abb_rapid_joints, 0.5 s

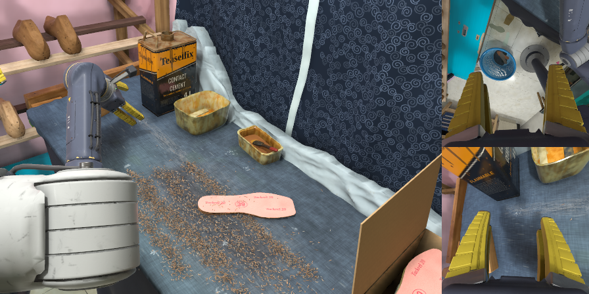R joints 45 -11 1 76 115 97 41, 825 -240 97, 61 -41 -68, -79 -40 -47, 90. L joints 103 24 -81 101 149 -126 97, 542 64 327, 0 0 -100, -46 -89 0, 110. Camera -284 -319 732, 80 -16 -58, -15 -99 5
T_ROB_R: MoveAbsJ [44.8,-10.7,1.3,76.3,115.0,96.8,40.5], vmax, fine, tool0;
T_ROB_R: g_MoveTo 89.7;
T_ROB_L: MoveAbsJ [102.7,23.9,-81.3,100.7,148.8,-126.3,96.6], vmax, fine, tool0;
T_ROB_L: g_MoveTo 110.1;

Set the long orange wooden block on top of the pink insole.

T_ROB_R: MoveAbsJ [55.3,-14.1,-3.1,54.2,126.3,86.7,27.3], vmax, fine, tool0;
T_ROB_R: g_MoveTo 88.9;
